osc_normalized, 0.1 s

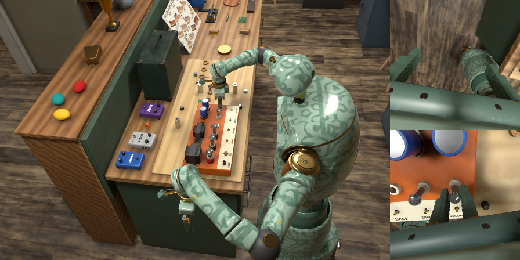R 438 -300 910, 0 0 -100, 15 -99 0, 19. L 440 400 1043, 0 0 -100, 0 -100 0, 110. Base. Camera 245 950 2079, 18 -66 -73, -98 -18 -8

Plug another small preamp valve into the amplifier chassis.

[0.000, 0.000, 0.000, 0.006, 0.005, 0.000, 0.35, 0.000, 0.000, 0.000, 0.000, 0.000, 0.000, -1.00, 0.000, 0.000, 0.000]
